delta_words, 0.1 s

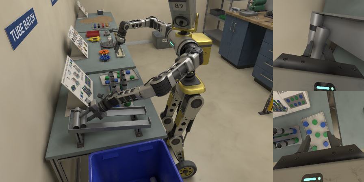R -195 598 1514, -41 91 -9, -20 0 98, 56. L -329 725 826, -86 47 -18, 46 88 10, 35. Base. Camera 1665, -2 55 83, 100 4 0

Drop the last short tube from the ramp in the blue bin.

R right 0 L right 2 up 6 away 1 close 10 B500500500
